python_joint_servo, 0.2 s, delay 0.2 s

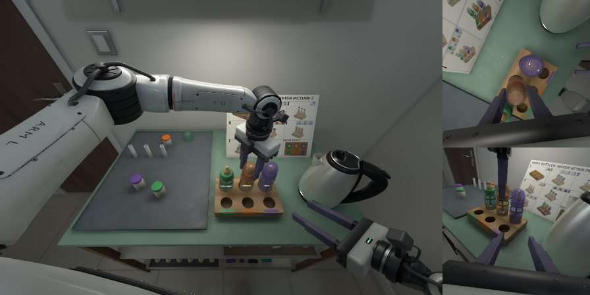R joints 47 87 -94 131 -58 -10 -63, 394 -199 91, 64 61 -47, 69 -72 0, 63. L joints 97 6 -102 77 -81 80 29, 480 -14 137, 0 0 -100, -65 -76 0, 51. Torso joints 384. Base. Head 12 44. Camera 149 17 557, 70 15 -69, 21 -98 0
right.servo_j([0.814, 1.517, -1.641, 2.281, -1.008, -0.178, -1.104])
right.gripper.move(0.063)
left.servo_j([1.694, 0.112, -1.787, 1.352, -1.407, 1.403, 0.507])
left.gripper.move(0.051)
torso.move(0.384)
base.move(0.000, 0.000, 0.000)
head.move(0.208, 0.768)

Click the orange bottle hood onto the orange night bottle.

right.servo_j([0.817, 1.513, -1.639, 2.274, -0.998, -0.172, -1.108])
left.servo_j([1.663, 0.103, -1.805, 1.331, -1.424, 1.380, 0.497])
left.gripper.move(0.039)
torso.move(0.383)
head.move(0.206, 0.767)
